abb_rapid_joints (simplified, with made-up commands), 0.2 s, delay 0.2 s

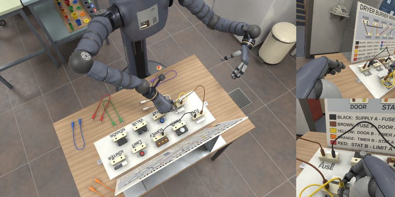R joints -67 141 36 114 10 -23 157, 544 -100 52, 3 61 -79, 100 -8 -3, 0, tips 16 36 124, 17 57 126, 6 44 64, -10 41 57, -22 41 52. L joints 25 36 3 97 89 -79 15, 538 236 139, -15 -79 -59, -96 25 -9, 96, tips 15 12 123, 21 -106 124, 4 -106 125, -13 -107 122, -28 -104 102. Torso joints 656. Camera 941 -442 1131, -42 20 -89, 51 86 -4
T_ROB_R: MoveAbsJ [-66.6,140.9,36.2,114.2,10.0,-22.6,156.6], v10, fine, tool0;
T_ROB_R: g_MoveTo 0.0;
T_ROB_R: Set_thumb [15.6,36.2,124.1];
T_ROB_R: Set_index [16.7,56.9,125.8];
T_ROB_R: Set_middle [6.2,44.0,64.0];
T_ROB_R: Set_ring [-10.0,41.0,57.2];
T_ROB_R: Set_little [-21.6,40.5,52.2];
T_ROB_L: MoveAbsJ [24.7,36.2,3.1,96.6,88.9,-79.2,14.8], v10, fine, tool0;
T_ROB_L: g_MoveTo 96.0;
T_ROB_L: Set_thumb [15.0,12.0,123.1];
T_ROB_L: Set_index [21.1,-105.7,124.2];
T_ROB_L: Set_middle [4.0,-106.2,125.3];
T_ROB_L: Set_ring [-12.5,-106.9,121.5];
T_ROB_L: Set_little [-28.1,-104.4,102.2];
Set_torso [656.0];

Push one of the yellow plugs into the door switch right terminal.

T_ROB_R: MoveAbsJ [-67.1,142.2,35.4,113.5,7.4,-22.6,159.9], v30, fine, tool0;
T_ROB_R: Set_thumb [17.7,54.2,117.4];
T_ROB_R: Set_index [19.2,38.0,118.7];
T_ROB_R: Set_middle [6.2,44.8,62.6];
T_ROB_R: Set_ring [-9.9,42.5,55.7];
T_ROB_R: Set_little [-21.9,42.2,50.6];
T_ROB_L: MoveAbsJ [24.8,36.1,3.0,96.4,88.9,-79.2,14.7], v10, fine, tool0;
